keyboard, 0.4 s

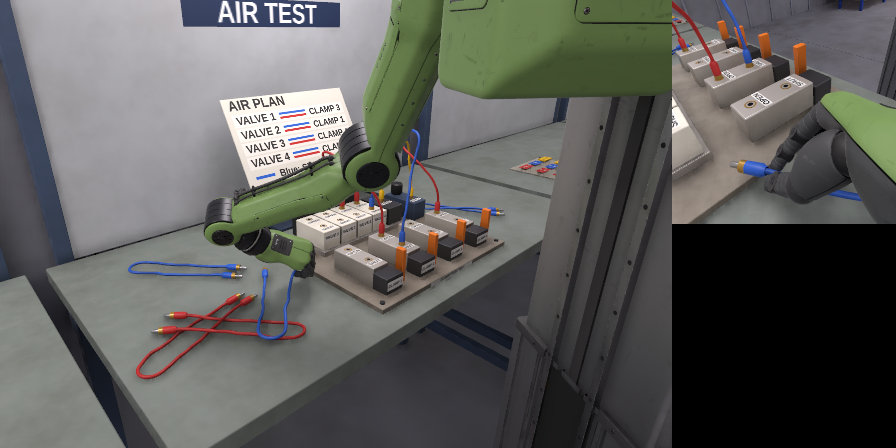R -73 464 864, 11 78 61, 98 2 -21, 0, tips 20 38 125, 21 57 126, 6 33 91, -10 43 112. Base. Camera 1361, 0 39 92, 100 0 0

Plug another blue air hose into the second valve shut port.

> a11 r7 w4 i4 e2 j4
